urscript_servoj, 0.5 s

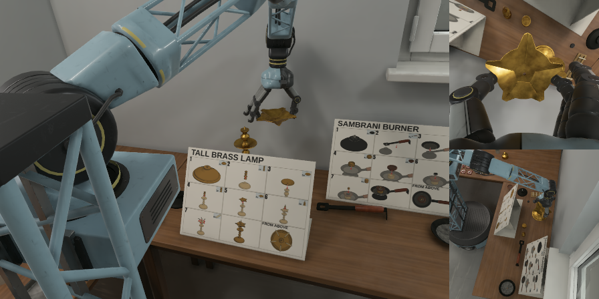R joints 37 66 38 70 -40 61 -99, 839 -235 298, -7 3 -100, -26 97 4, 103, tips 0 -63 176, 30 95 176, 0 63 178, -30 106 172. Torso joints 723. Camera -279 -336 805, 83 23 -50, 22 -97 -7
servoj([0.6466, 1.1516, 0.6691, 1.2272, -0.6960, 1.0662, -1.7347])
rq_move(83)
set_thumb([0.000, -0.063, 0.176])
set_index([0.030, 0.095, 0.176])
set_middle([0.000, 0.063, 0.178])
set_ring([-0.030, 0.106, 0.172])
set_torso([0.723])

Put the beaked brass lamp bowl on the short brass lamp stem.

servoj([0.5791, 1.1170, 0.6638, 1.2932, -0.6807, 1.0366, -1.6416])
rq_move(108)
set_thumb([0.000, -0.047, 0.176])
set_middle([0.000, 0.038, 0.178])
set_ring([-0.030, 0.108, 0.171])
